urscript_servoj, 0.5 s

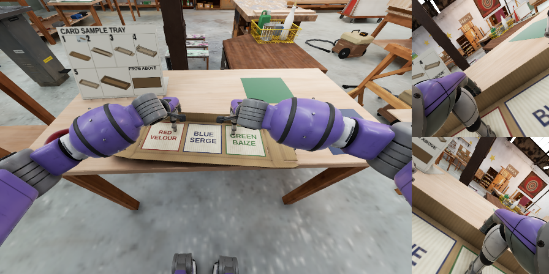R joints 96 38 -86 107 20 -72 80, 589 -93 868, 23 0 -97, 97 -2 23, 62, tips 15 -13 123, 21 63 125, 4 67 125, -13 65 120. L joints 75 42 -59 109 19 -69 59, 591 144 868, 23 -1 -97, -97 2 -23, 70, tips 15 9 123, 21 -78 128, 4 -76 126, -13 -73 122. Torso joints 401. Base. Camera 171 3 1274, 62 3 -78, 4 -100 0
servoj([1.6751, 0.6701, -1.4997, 1.8746, 0.3567, -1.2566, 1.4049]) # right
rq_move(89) # right
set_thumb([0.015, -0.013, 0.123]) # right
set_index([0.021, 0.063, 0.125]) # right
set_middle([0.004, 0.067, 0.125]) # right
set_ring([-0.013, 0.065, 0.120]) # right
servoj([1.3153, 0.7384, -1.0214, 1.8960, 0.3360, -1.2091, 1.0269]) # left
rq_move(68) # left
set_thumb([0.015, 0.009, 0.123]) # left
set_index([0.021, -0.078, 0.128]) # left
set_middle([0.004, -0.076, 0.126]) # left
set_ring([-0.013, -0.073, 0.122]) # left
set_torso([0.401])
set_base([0.000, 0.000, 0.0000])

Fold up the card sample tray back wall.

servoj([1.6621, 0.6697, -1.5087, 1.8775, 0.3279, -1.2555, 1.4195]) # right
rq_move(129) # right
set_thumb([0.015, -0.010, 0.124]) # right
set_index([0.020, 0.057, 0.123]) # right
set_ring([-0.012, 0.060, 0.119]) # right
servoj([1.2959, 0.7365, -1.0284, 1.8930, 0.2931, -1.1903, 1.0465]) # left
rq_move(128) # left
set_thumb([0.019, 0.005, 0.124]) # left
set_index([0.021, -0.069, 0.126]) # left
set_middle([0.004, -0.067, 0.125]) # left
set_ring([-0.012, -0.065, 0.121]) # left
